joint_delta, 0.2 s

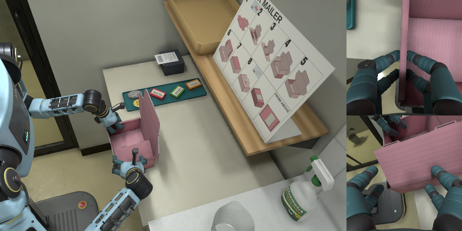R joints 15 37 -34 103 84 -68 42, 404 -55 900, -4 78 -62, 96 -14 -23, 85, tips 18 -50 131, 19 51 130, -19 45 131, -19 -45 131. L joints -11 7 -19 122 -6 -89 114, 406 157 850, 38 2 -93, 7 -100 0, 3, tips 18 8 130, 19 -11 131, -19 -13 130, -19 7 130. Torso joints 764. Base. Camera 341 -637 1906, 24 58 -78, 95 -31 6

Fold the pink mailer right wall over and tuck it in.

R423533495599389606498487t500503500i500496501m500501500r500499500 L500500500493501505500497t500478487i500537474m500530482r500473483 B500500500
